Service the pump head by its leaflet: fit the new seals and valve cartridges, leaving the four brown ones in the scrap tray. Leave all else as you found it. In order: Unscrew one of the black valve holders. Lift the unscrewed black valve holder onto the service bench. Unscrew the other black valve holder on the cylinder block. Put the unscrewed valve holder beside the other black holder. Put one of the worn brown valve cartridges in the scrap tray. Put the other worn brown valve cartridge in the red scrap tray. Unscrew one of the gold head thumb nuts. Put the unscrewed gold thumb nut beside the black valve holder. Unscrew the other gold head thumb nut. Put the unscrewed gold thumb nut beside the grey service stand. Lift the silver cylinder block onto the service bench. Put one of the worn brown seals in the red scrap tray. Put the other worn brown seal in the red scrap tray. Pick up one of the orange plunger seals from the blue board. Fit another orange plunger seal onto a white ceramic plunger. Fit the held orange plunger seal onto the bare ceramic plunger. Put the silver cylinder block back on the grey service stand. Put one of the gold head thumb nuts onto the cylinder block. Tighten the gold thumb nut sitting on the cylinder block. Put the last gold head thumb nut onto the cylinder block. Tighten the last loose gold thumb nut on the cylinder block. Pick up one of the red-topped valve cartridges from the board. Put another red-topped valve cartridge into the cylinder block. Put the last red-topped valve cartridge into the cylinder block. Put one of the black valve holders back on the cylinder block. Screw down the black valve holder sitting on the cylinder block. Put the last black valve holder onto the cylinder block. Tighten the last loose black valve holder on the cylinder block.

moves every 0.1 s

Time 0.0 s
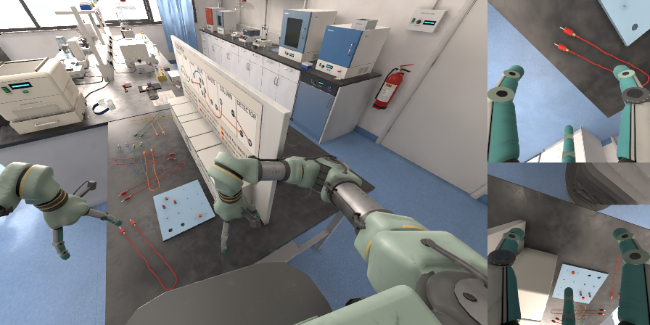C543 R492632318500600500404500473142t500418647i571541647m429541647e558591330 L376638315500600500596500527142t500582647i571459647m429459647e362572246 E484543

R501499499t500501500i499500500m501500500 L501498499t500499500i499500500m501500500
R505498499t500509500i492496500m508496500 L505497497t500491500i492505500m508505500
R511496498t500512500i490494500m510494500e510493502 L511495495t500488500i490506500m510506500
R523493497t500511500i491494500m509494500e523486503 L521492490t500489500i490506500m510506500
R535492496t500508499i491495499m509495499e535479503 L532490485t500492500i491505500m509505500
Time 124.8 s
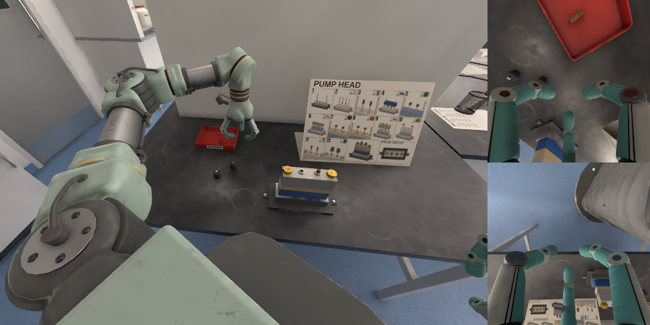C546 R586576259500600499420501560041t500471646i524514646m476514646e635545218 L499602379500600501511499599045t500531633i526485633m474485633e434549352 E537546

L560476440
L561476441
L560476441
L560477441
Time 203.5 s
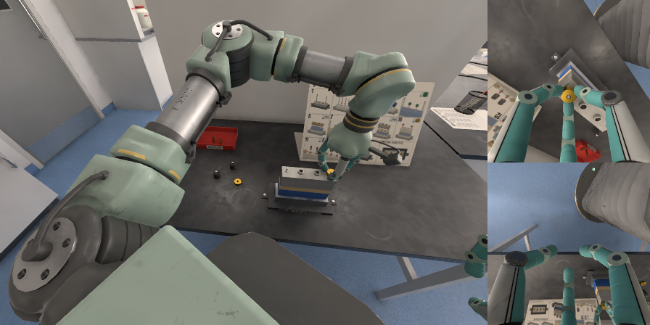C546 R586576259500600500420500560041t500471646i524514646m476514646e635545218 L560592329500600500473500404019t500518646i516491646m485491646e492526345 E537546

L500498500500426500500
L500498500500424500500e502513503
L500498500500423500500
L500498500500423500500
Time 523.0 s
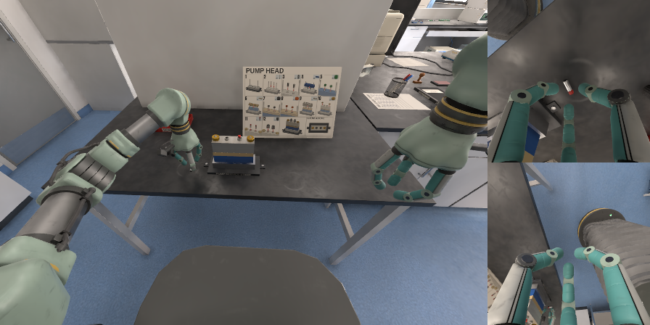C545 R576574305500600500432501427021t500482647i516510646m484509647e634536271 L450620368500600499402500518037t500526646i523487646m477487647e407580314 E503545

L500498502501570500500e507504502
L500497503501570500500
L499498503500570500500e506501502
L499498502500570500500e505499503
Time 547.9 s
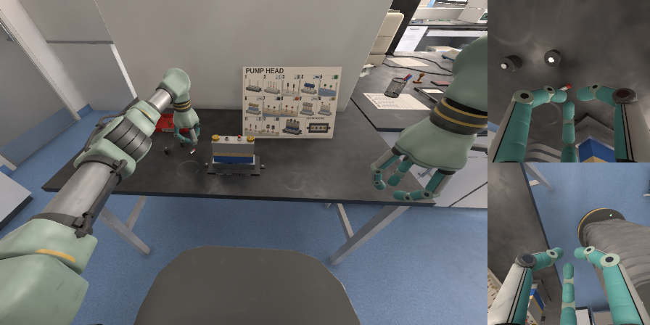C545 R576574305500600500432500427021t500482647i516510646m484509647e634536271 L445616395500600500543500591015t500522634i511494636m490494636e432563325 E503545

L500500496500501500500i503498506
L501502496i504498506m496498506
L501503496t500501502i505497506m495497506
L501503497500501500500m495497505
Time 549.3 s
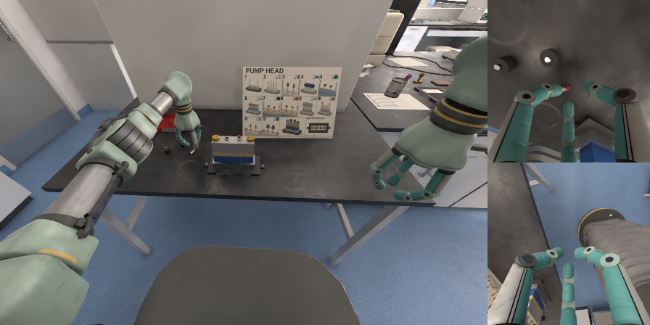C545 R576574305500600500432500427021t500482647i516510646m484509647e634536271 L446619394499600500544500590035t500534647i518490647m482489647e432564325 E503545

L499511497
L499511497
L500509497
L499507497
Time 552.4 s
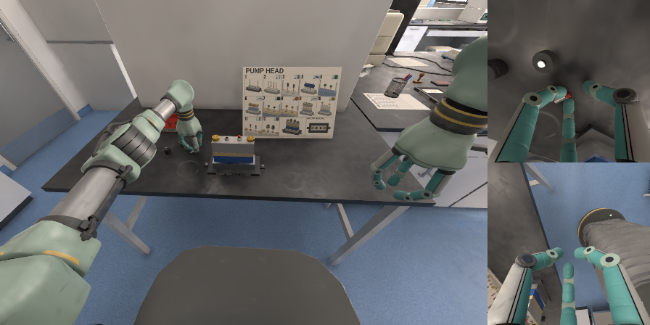C545 R576574305500600500432500427021t500482647i516510646m484509647e634536271 L446625394499600500545501589024t500534647i511494647m489493647e433567325 E503545

Lm503502499
hold
hold
hold
hold
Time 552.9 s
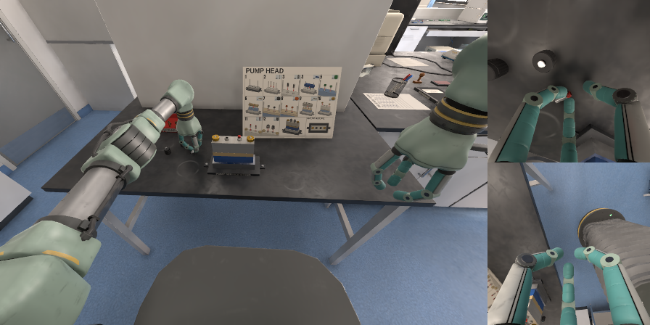C545 R576574305500600500432500427021t500482647i516510646m484509647e634536271 L446625394499600500545501589023t500534647i511495647m489495647e433567325 E503545

L499498497m502500500
L499496497
L499494496
L500493496
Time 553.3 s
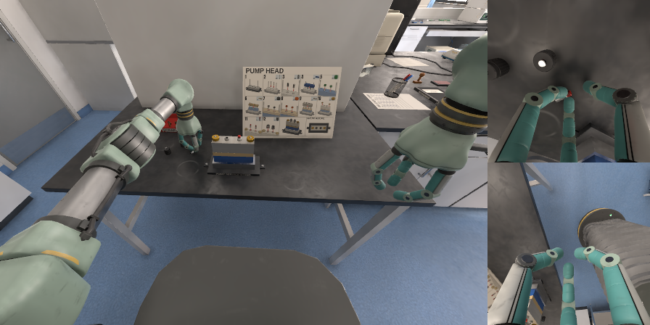C545 R576574305500600500432500427021t500482647i516510646m484509647e634536271 L446624394499600500545501589022t500534647i510495646m490494647e433567325 E503545

L499491496
L499489497
L499488497
L500489497
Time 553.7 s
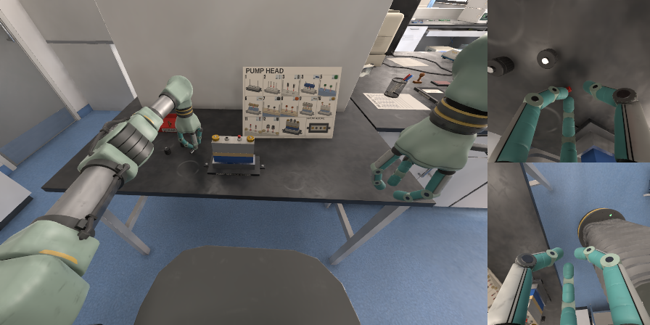C545 R576574305500600500432500427021t500482647i516510646m484509647e634536271 L446621394499600500545501589020t500534647i509495646m491494647e432566325 E503545

L500492497
hold
hold
hold
hold
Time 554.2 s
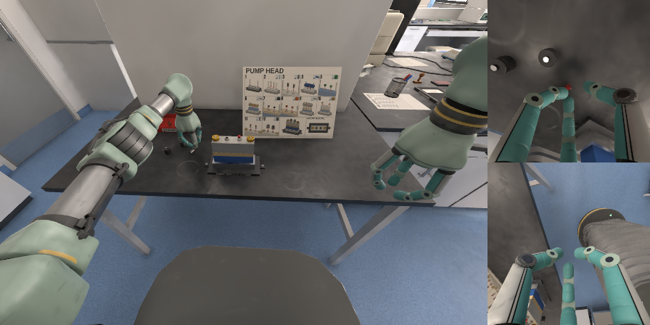C545 R576574305500600500432500427021t500482647i516510646m484509647e634536271 L446620394499600500545501589020t500534647i509495646m491494647e432565325 E503545

L498494502503498500500t500492494i512493489m490494486
L497490506506496501500t500488486
L495485513510492502500i510494488m490495488
L494481518513490502500m494497496
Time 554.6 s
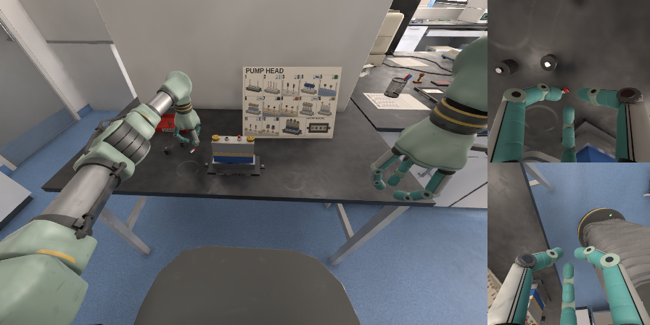C545 R576574305500600500432500427021t500482647i516510646m484509647e634536271 L445617397498600506540495591026t500522634i518490634m483490633e431564325 E503545

L492475524516486503500
L492469529520484503500
L493463532522483502500
L494459533524484501500
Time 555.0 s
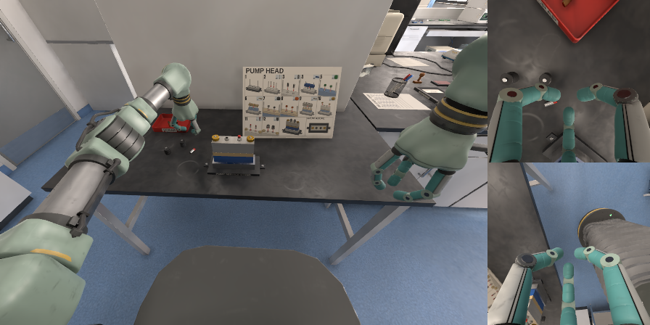C545 R576574305500600500432500427021t500482647i516510646m484509647e634536271 L443608408492596526525476594028t500522633i519489632m481489633e429561325 E503545

L495457532525486500500
L495456531526487499500
L496454529526488498500
L498454528526489496500
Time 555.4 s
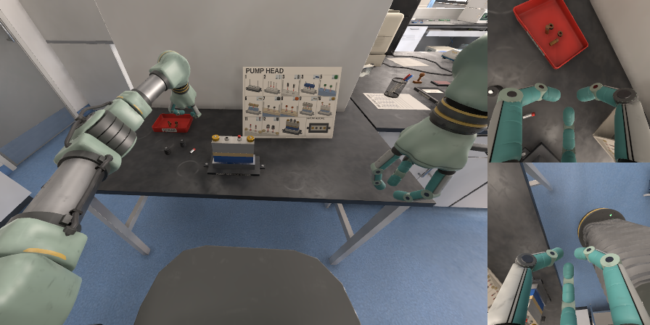C545 R576574305500600500432500427021t500482647i516510646m484509647e634536271 L442594419487585550511451586028t500522633i520489632m481489633e425558324 E503545

L501453526526491495500
L503451524527493494500
L505448522527494494500e491491498
L507447520527496493500e492492499
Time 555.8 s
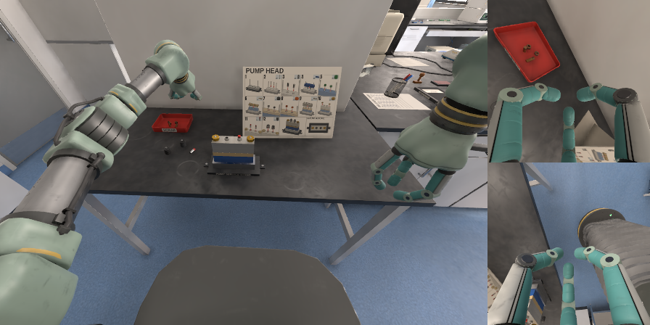C545 R576574305500600500432500427021t500482647i516510646m484509647e634535271 L443577428487568572500427569028t500522633i520489632m481489633e422556324 E503545

L511446518527498492500
L513447515526501492500
L516446512526502491500
L519447508526504491500
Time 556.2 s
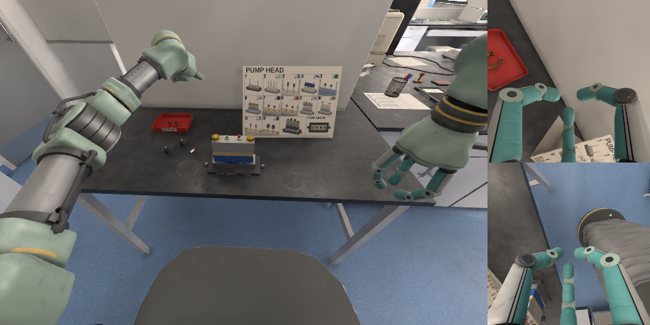C545 R576573305500600500432500427021t500482647i516510646m484509647e634535271 L447562434491549587493413548028t500522633i520489632m481489633e419553323 E503545

L522448503526506490500
L524449498525509490500
L527451494524511490500
L530453490523513490500
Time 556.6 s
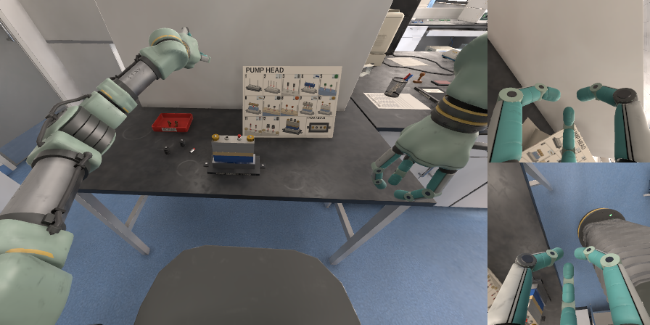C545 R576573305500600500432500427021t500482647i516510646m484509647e634535271 L456543435505520598485403521028t500522633i520489632m481489633e416555322 E503545

L533456485521514490500
L535458480520516490500
L538462475518518491500
L538466472517519492500
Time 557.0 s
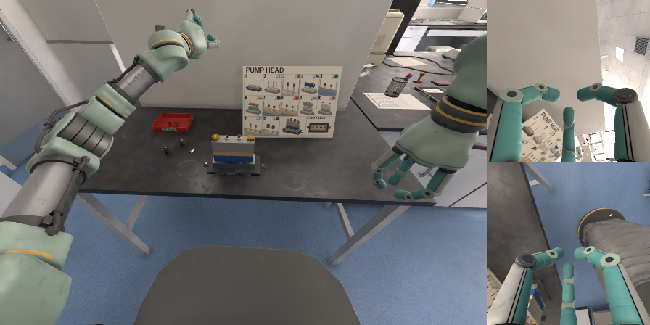C545 R576573305500600500432500427021t500482647i516510646m484509647e634535271 L468529429523498597477403503028t500522633i520489632m481489633e414558321 E503545

L536474472514518494500
L531479473512517495500
L524485477509514496500
L518489481507511497500
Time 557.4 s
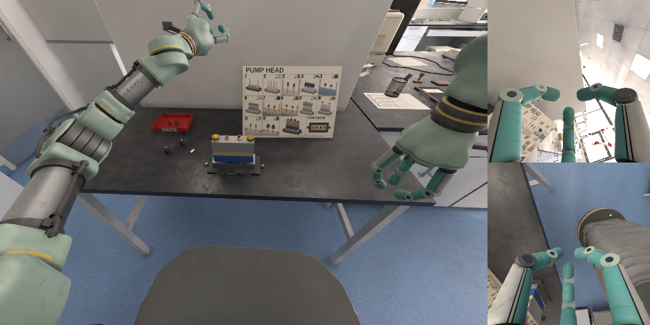C545 R576573305500600500432500427021t500482647i516510646m484509647e634535271 L478523422538485591472404496028t500522633i520489632m481489633e412561320 E503545

L511493487
hold
L502497496
hold
hold
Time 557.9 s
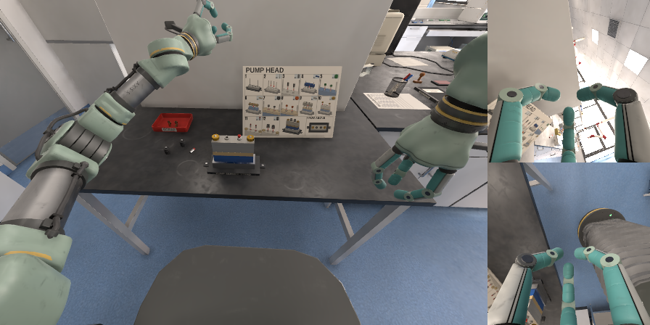C545 R576573305500600500432500427021t500482647i516510646m484509647e634535271 L481521419543481588470405494028t500522633i520489632m481489633e412562320 E503545

hold
hold
hold
L499499500
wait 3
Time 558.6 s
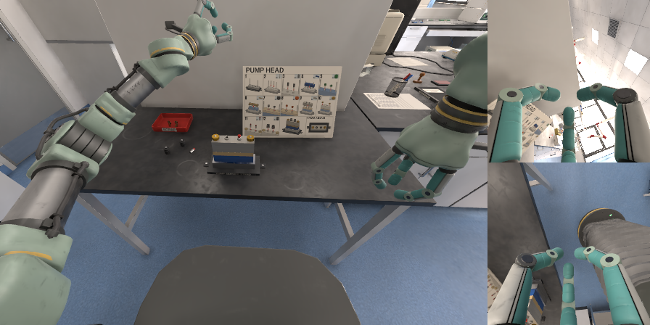C545 R576573305500600500432500427021t500482647i516510646m484509647e634535271 L481521419543481588470405494028t500522633i520489632m481489633e412562320 E503545

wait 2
L500496498501500500500
L500493496503501499500
L502488494505502499500
L503484492507504499500
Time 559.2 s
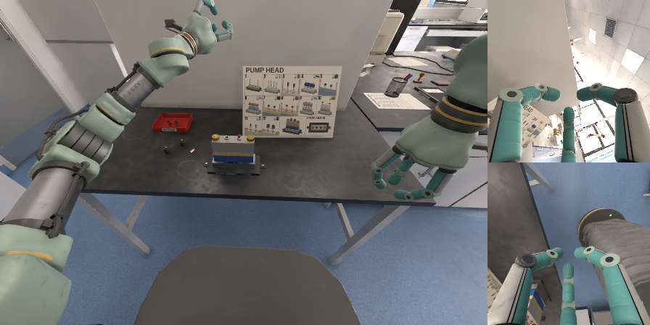C545 R576573305500600500432500427021t500482647i516510646m484509647e634535271 L482519418544478587469405491028t500522633i520489632m481489633e412562320 E503545

L505480489509505499500e500497500
L506476485511507499500e497494499
L508473481513509500500e496492499
L511472477515511501500e497495499
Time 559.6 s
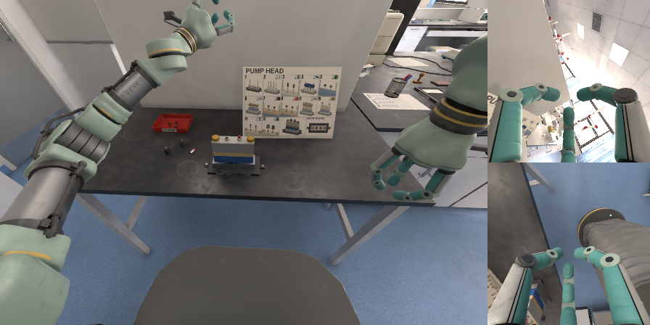C545 R576574305500600500432501427021t500482647i516510646m484509647e634536271 L484512414550468580468407482028t500522633i520489632m481489633e411561320 E503545

L514472473516513502500e498494500
L517474468517515504500e495493498
L519477463517517506500
L522483459516519509500
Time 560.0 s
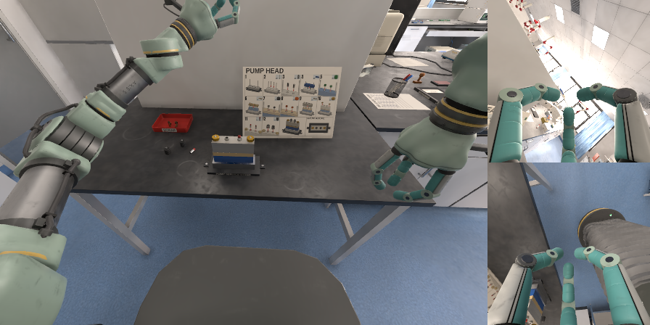C545 R576574305500600500432500427021t500482647i516510646m484509647e634536271 L491504403564457564468410471028t500522633i520489632m481489633e409559319 E503545

L524489456515520511500
Re499500502 L525497453514521514500e495492498
Re499500502 L524507452512523518500e495493498
L526519450508525522500e495492498
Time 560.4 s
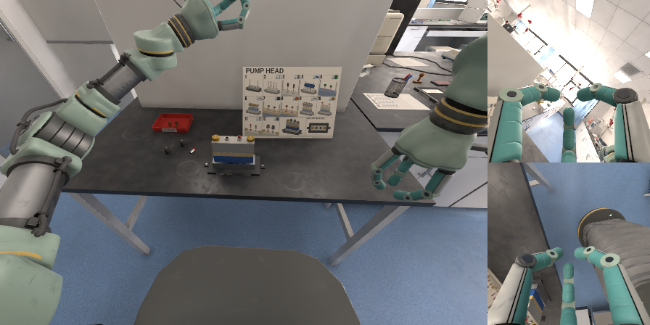C545 R576574305500600500432500427021t500482647i516510646m484509647e634536271 L499503388583461540475410464028t500522633i520489632m481489633e407556318 E503545

L525532449502526525500e495490498
Re499500502 L522544450496525529500e495489497
L515553453492522532500e494488497
L507562458488519536500e495488497
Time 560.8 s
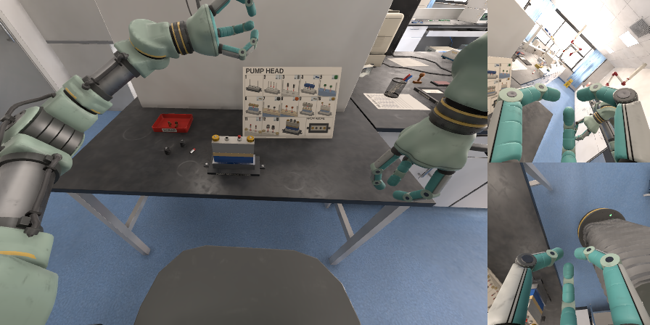C545 R576574305500600500432501427021t500482647i516510646m484509647e634536271 L507519372598490516495404471028t500522633i520489632m481489633e404552317 E503545

L498568463484514539500e494488496
L488571468481509541500e497488498
L477571474479504542500e496487497
L467569479478498543500e496487497
